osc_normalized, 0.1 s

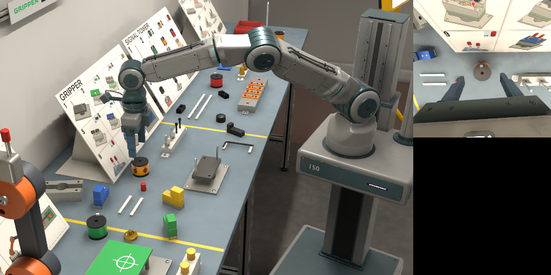R 508 -492 95, 0 -1 -100, -94 -34 0, 76. Base. Camera 1541 377 899, -74 -45 -50, -52 85 0

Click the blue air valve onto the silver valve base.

[0.000, 0.000, 0.000, 0.000, 0.000, 0.000, -0.38, 0.175, 0.000, 0.000]
